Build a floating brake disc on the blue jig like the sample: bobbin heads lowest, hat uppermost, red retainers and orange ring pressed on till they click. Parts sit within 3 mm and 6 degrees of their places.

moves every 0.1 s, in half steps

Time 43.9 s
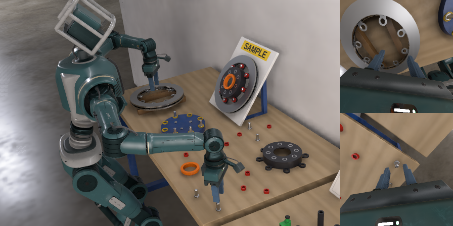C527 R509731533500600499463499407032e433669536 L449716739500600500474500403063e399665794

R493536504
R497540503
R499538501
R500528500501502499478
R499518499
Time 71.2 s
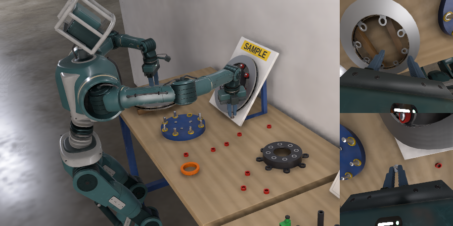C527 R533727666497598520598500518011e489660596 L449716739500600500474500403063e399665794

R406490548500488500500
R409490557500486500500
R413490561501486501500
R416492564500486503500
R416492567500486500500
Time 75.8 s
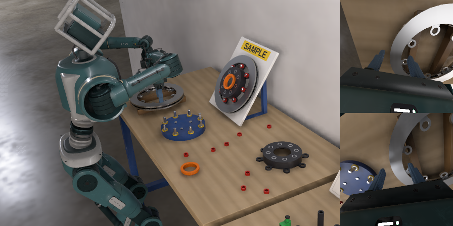C527 R454726723500600500478500598062e478656653 L442725783499600499521500402063e370668797

hold
R500510500501500501492 L500510500500500500492
R500528500 L501528499
R501542501 L501542499
R500546503 L500546500
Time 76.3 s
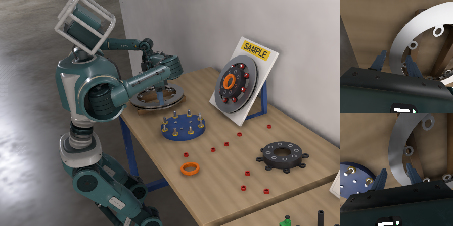C527 R454731724499600501478499598054e478659653 L442730782499600499521500402055e370669797

R500536500500500500472 L500536500500500500472
R500518500 L501518501
L500506500
R500500500
hold
hold
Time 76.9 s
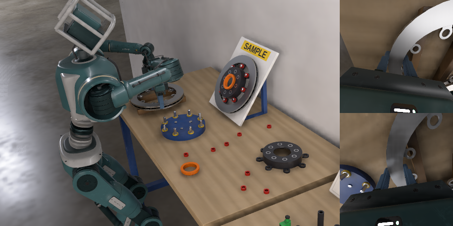C527 R454736724499600501478499598036e478662654 L443735783499600499521500402036e371670797

R500482500 L500482500
R501462496 L500462497
R507438481 L508438483500502500500
R512432462501504499500 L519428463501504499500e524484504
R520438439501506499500 L531436441501506499500e544486503
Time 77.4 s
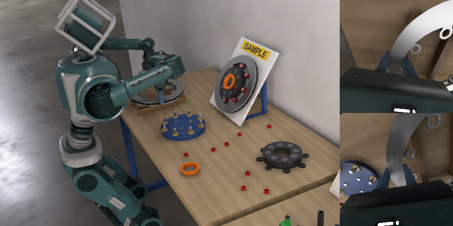C527 R456727719499600501479499598036e480657649 L445726778498600500520500402036e373668797

R525462425500506500500 L538462429500506497500e557492502
R527480417500506500500 L541480420500506497500e566502497
R525490416500508500500 L541488420500508497500e572502494
R524488418500508500500 L539488419499508499500e576500490
R525490419500508500500 L538488420499508499500e573500487
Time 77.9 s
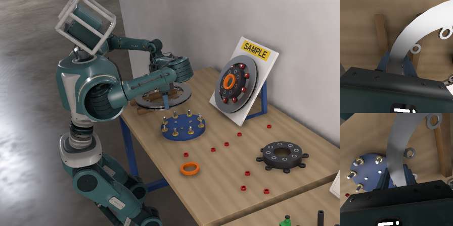C527 R463725698499600501485499599036e487653629 L456724757498600500514500401036e391668796

R525490419499506501500 L539488419499506499500e579498482
R527490417499508501500 L539490419499506499500e582498476
R525490419500508500500e503492416 L539488419500508497500e579502473
R525490419500508500500e498490415 L539488419500508497500e577502469
R525490419500508500500e494494414 L539488419500508497500e577498463
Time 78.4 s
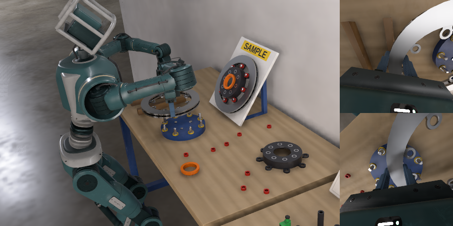C527 R471725676499600501491499600036e489651607 L466724737498600500509500400036e412669789

R524492418499508501500e488498414 L539490419499508499500e574500458
R525490419499508501500e483496417 L539488419499508499500e573498456
R525490419499508501500e477498417 L539488419500506497500e570498451
R524490420500508500500e473502416 L538488420500506497500e567498448
R524490423500508500500e469502423 L538488423500508497500e560498447
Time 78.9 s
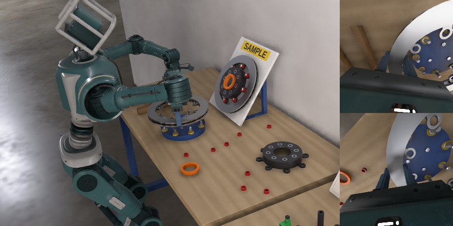C527 R478725655499600501496499600036e485652583 L477725716498600500503500400036e431670776

R519490437 L531488436e547498451
R513490454500504500500 L520488453499504499500e533496463
R504490476 L511488474e517496480
Le504494496
R499488501
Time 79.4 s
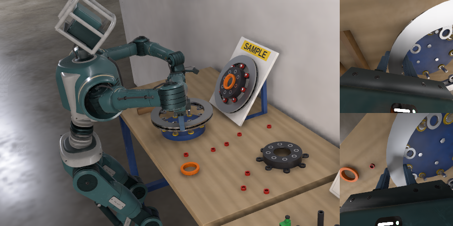C527 R480726647499600501499499600036e480653572 L481725708498600500500500400036e439670768

hold
R499486501500502500500
R497490500
R497490500 L496486499
L494486497
hold
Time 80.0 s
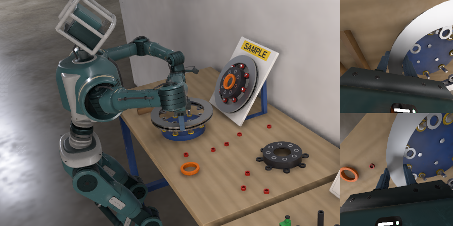C527 R481725647499600501498499600036e480653573 L481725708498600500501500400036e438670768

L497486497497502497500
hold
hold
R497500500 L497500497
R497512500497502500500 L497512497
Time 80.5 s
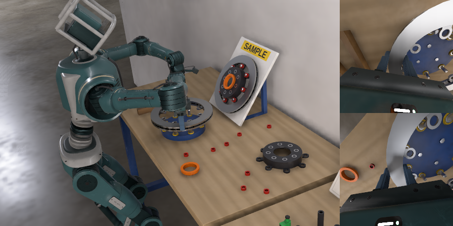C527 R480726647499600501499499600036e480654573 L481725708499600500500500400036e438670768

R497518500 L496518499
R497516500 L496516499
R497514500 L497512497
R497510500 L497508497
R497500500 L497498497
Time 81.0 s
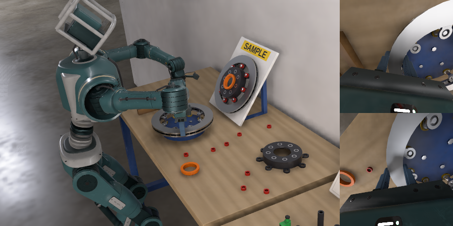C527 R480733647499600501499499600036e481657574 L481732708499600500500500400036e438674768

hold
R497488500 L497486497
hold
R499490501 L497490497
R497498500 L497498497
R497508500 L497506497
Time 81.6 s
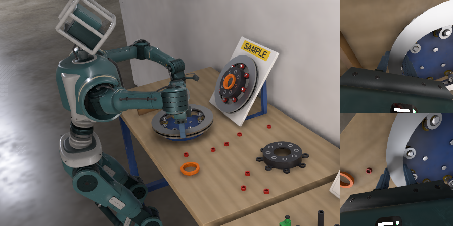C527 R480735647499600500499500600036e481657574 L481734707499600500500500400036e438674768

R499512501 L497510497
R499508501 L497508497
R497500500
L497492497
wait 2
R497504500500502500516 L497502497500502500516
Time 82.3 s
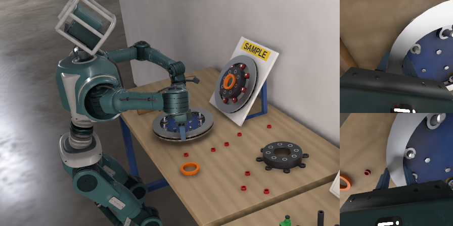C527 R480737647499600500499500600036e482659575 L481737708499600499500499400036e438676768

hold
hold
R499502499
R499498499 L497498503
R500480497 L496480504
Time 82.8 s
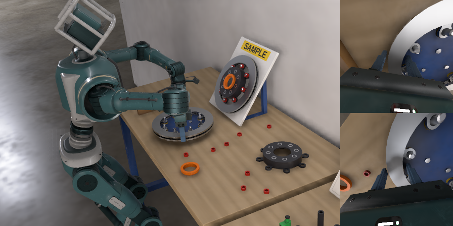C527 R480738647499600500500500600052e482659575 L480737707499600499500499400052e438676768

R508464491500502500508 L490460510
R533462471500508500500e480480469 L469450532500504500500
R560470452500512500500e471486452 L449448553500508500500
R575482439500514500500e469500454 L435454571500510500500
R579492435500516500500e471504458 L429462576500512500500
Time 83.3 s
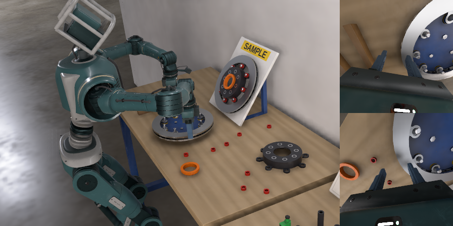C527 R491730638499600500507500600060e476656566 L471725717500600499495499400052e428670778

R581498433500518500500 L428466578501512501500
R582496435500516500500 L428466578501512501500
R582498435500516500500 L426464576501512501500
R581498433499516499500 L426466576501510501500
R579498435499516499500 L429466576500510500500
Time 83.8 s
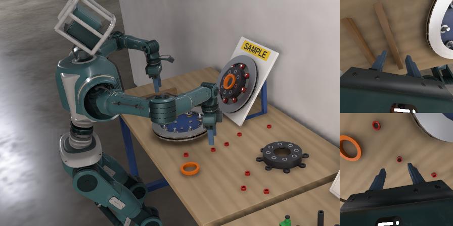C527 R513730621499600501522500598060e471658560 L452716737500600500484500401052e403666793

R582496435499516499500 L432468573500510500500
R582496435499518499500 L445474558501510501500
R582498435500518500500e513498515 L461482540
R582500435500516500500e516494521 L482492522500504503500
R581496436499516499500e522502526 L495498509
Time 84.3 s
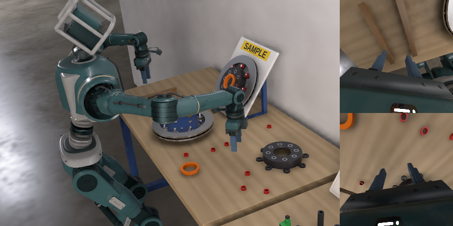C527 R535730604499600500537500593060e474659563 L439710750500600500477500403052e382665797

R578498439499516499500e525508532
R575498442500516497500
R561498454500512497500
R542498468499508499500
R521498484
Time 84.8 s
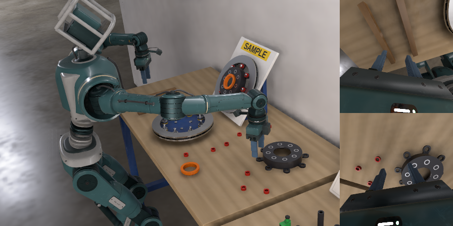C527 R552729590499600500548500588060e480661571 L439710750500600500477500403052e382665797

R507500496
hold
hold
hold
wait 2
L501502501
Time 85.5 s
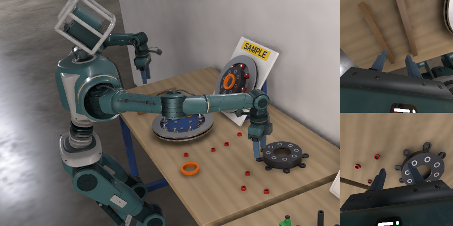C527 R553729590500600500548501588060e480661572 L439710750500600500477500403052e382665797

hold
hold
hold
B500498501
B502492505
B505483511
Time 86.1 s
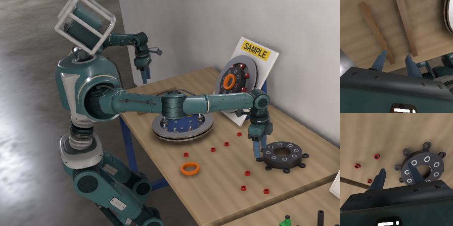C527 R553729590500600499548501588060e481661571 L439711750500600500478500403052e382665796

B509475516
B510471518
B510471518
B509474517
B508480513
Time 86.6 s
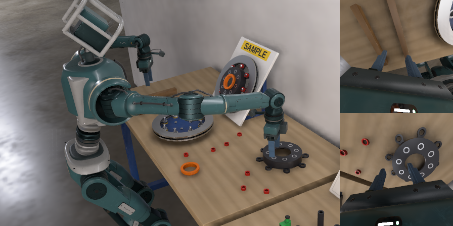C527 R567729588500600500542501591060e496661566 L443711741500600500484500401052e383665784

B505488508
hold
L499500501
hold
hold
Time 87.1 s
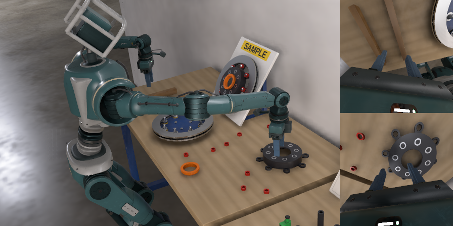C527 R570729589500600499541501591060e499661565 L444711740500600500485500401052e383665782

hold
hold
hold
R499516499500500500496
R499534496
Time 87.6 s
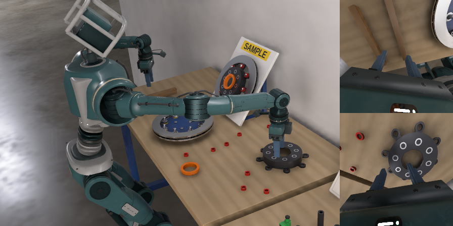C527 R570731588499600499541501591056e499662565 L444711740500600500485500401052e383665782

R497548494
R497550497
R499546499
R500538500500500500472
R500524500
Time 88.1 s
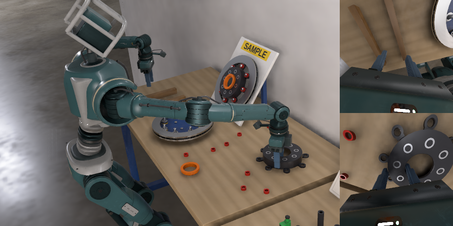C527 R569743588499600500541500591043e500667566 L444711740500600500485500401052e383665782

hold
R499506499
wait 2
R499484499
R494464503
R475444523501498499500
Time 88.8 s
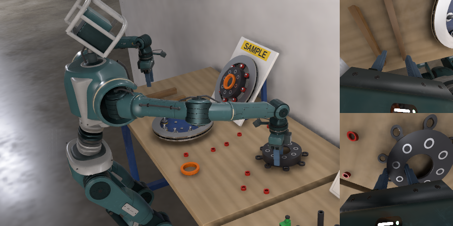C527 R568739588499600499541502591042e500666565 L444711740500600500485500401052e383665782

R449436545501494499500
R430452561501490499500
R422474569503488500500
R417488572501488501500
R417490572501488501500e488484486
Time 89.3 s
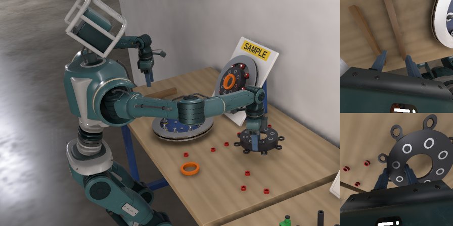C527 R549730605500600498532502595042e494660556 L444711740500600500485500401052e383665782

R418488571503488500500
R417488572504488501500
R418488574504488501500
R418490574501488501500
R418490574501488501500
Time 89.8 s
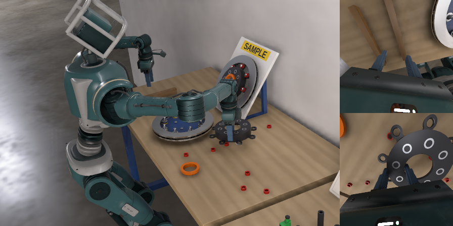C527 R527728623500600499522501598042e494657557 L444711740500600500485500401052e383665782

R417490572503488500500
R417490572503488500500e518486534
R418490571503488500500e521484545
R419488572501488501500e522484549
R417490572501488501500e524490559
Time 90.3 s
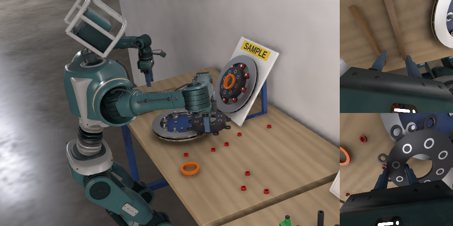C527 R505726642499600499511501599042e499654567 L444711740500600500485500401052e383665782

R417490572503488500500e522490566
R418490571503488500500e520486572
R419488569503488500500e516486582
R425488566503490500500e511488580
R437492554501492501500e508492566
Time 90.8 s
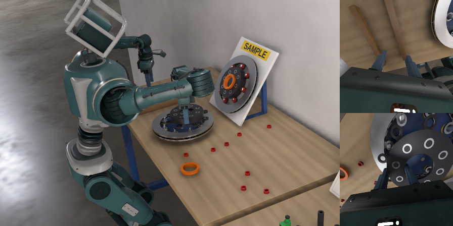C527 R484724660500600499501501600042e505651588 L444711740500600500485500401052e383665782

R457494539501494501500e505498547
R479496519503496500500e500496523
hold
R500496500
hold
R501496501503500500500
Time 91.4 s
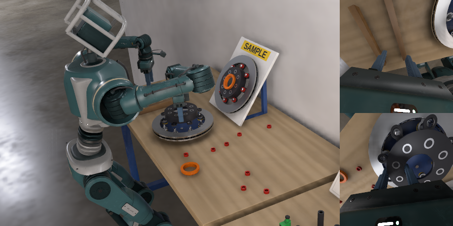C527 R480724663499600500498500600042e505650595 L444711740500600500485500401052e383665782

hold
R499502501
R500512503504500501500
R500518503
R501520501
